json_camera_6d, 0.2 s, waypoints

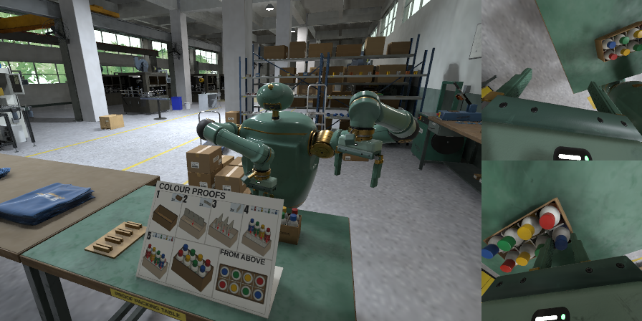R 81 177 999, 1 95 31, -83 -16 54, 34. L 350 50 773, 1 95 31, -57 -25 78, 110. Base. Camera 1432, -1 -95 -31
{"right": {"position": [0.081, 0.177, 0.999], "rotation": [-0.560, 0.265, -0.785, -0.828, -0.163, 0.536], "gripper": 0.034}, "left": {"position": [0.350, 0.050, 0.773], "rotation": [-0.821, 0.186, -0.541, -0.571, -0.247, 0.783], "gripper": 0.110}, "base": [0.000, 0.000, 0.000]}

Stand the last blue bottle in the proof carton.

{"right": {"position": [0.081, 0.169, 0.997], "rotation": [-0.560, 0.264, -0.785, -0.828, -0.163, 0.536], "gripper": 0.034}, "left": {"position": [0.350, 0.050, 0.773], "rotation": [-0.821, 0.186, -0.540, -0.571, -0.247, 0.783], "gripper": 0.110}, "base": [0.000, 0.000, 0.000]}
